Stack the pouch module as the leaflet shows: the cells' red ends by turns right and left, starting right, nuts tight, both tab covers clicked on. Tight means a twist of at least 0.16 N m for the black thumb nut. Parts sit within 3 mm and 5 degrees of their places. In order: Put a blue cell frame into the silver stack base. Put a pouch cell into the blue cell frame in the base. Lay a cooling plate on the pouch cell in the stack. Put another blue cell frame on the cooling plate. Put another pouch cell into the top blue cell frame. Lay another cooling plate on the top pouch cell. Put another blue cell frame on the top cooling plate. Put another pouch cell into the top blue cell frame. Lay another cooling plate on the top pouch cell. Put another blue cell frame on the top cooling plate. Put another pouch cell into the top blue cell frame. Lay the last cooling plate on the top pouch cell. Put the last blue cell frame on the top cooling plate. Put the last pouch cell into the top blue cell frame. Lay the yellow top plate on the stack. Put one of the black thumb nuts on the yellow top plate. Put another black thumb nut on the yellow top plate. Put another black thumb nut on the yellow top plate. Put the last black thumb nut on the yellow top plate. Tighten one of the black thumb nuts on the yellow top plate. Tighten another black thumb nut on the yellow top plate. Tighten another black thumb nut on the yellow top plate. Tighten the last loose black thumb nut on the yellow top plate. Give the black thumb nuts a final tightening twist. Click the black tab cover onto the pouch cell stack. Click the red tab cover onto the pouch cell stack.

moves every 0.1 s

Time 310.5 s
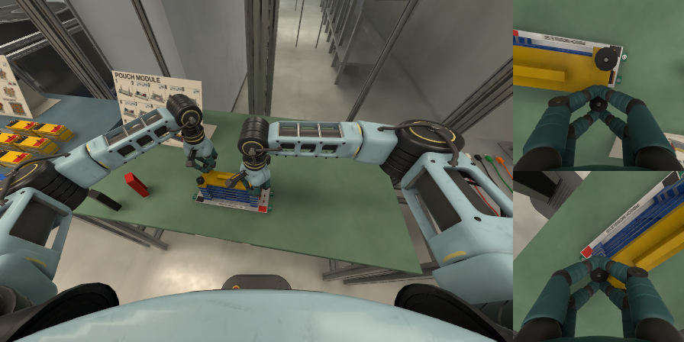C554 R498615318498600502444498583000t519497630i519504630m481505631r481498630e574557304 L455619342498600500401498514000t519503630i519495630m481498629r481505630e401569289 E500554

R500500498500577500500 L501499498500577500500t500493496i500514493m500511494r500487493
R500500498500577500500 L501499498500578500500t500492496i500515492m500512493r500485492
R501500498500577500500 L501499498500578500500
R501499499500577500500 L500499498500578500500
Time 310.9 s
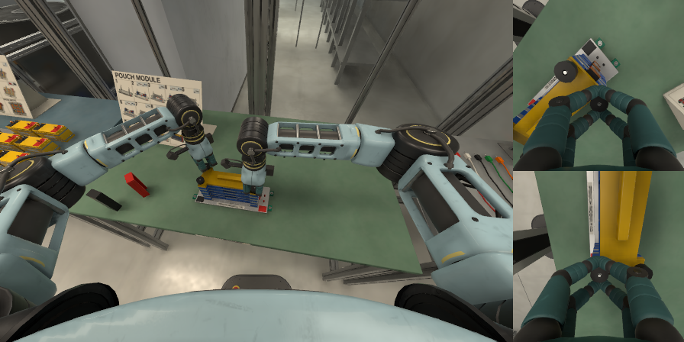C554 R496615320500600502528498596000t519497630i519504630m481506631r481498630e574559304 L455619343498600501447498585000t519504630i519496630m481497629r481506630e401567290 E500554

R501499499500578500500 L500499499501578500500
R501499499501578500500 L500499499501578500500m500513493
R502499499501578500500 L501499498500578500500
R502499499500577500500e498511498 L501499498500578500500
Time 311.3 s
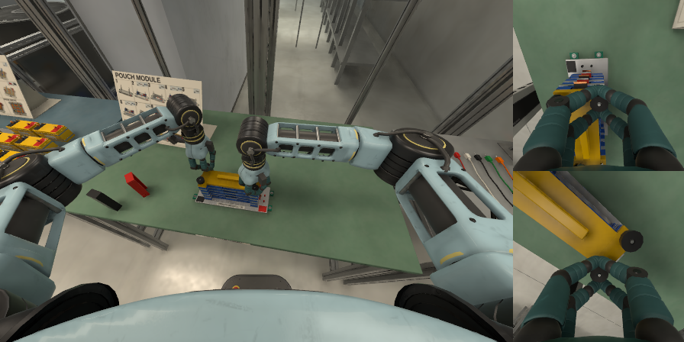C554 R496615322502600502592498540000t519497630i519504630m481506632r481498630e573562304 L455619344501600502532498595000t519504630i519495631m481496630r481507631e400565290 E500554

R502499498500577500500 L501500498500578500500
R502499498500577500500 L502500499500579500500
R502499498500578500500 L502499499500579500500
R502500498500578500500t499511495 L502499498500578500500
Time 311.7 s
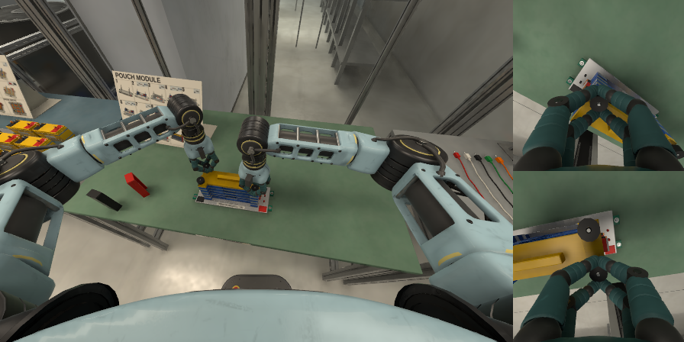C554 R499615324502600499590498456000t520495631i519505631m481506631r481498630e574565303 L456619345502600501594498535000t519504630i519494631m481496630r481507631e401563291 E500554

R502500498500577500500 L502499498500578500500
R502500498500577500500 L502499498500578499500
R501499499500577500500 L502499498500578499500
R501499499500578499500 L502499498500578499500
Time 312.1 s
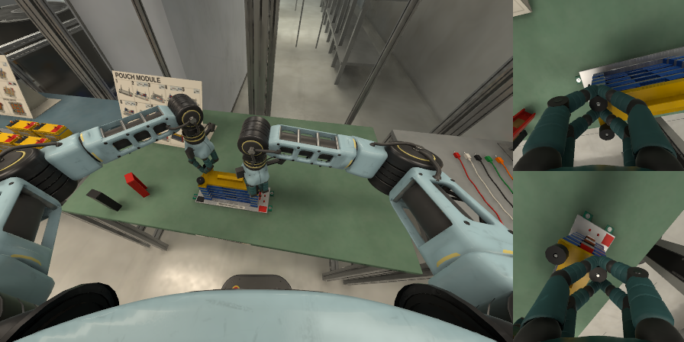C554 R501615323501600498524498403000t519495631i519506631m481506631r481498630e574568302 L457619344502600499587497450000t519504630i519494631m481496630r481507631e400562291 E500554

R501500499500578500500 L502499498500578500500
R501500499500577500500 L502499498500578500500
R502500499500577500500 L501499497500578500500
R502500499500577500500 L501499498500579500500
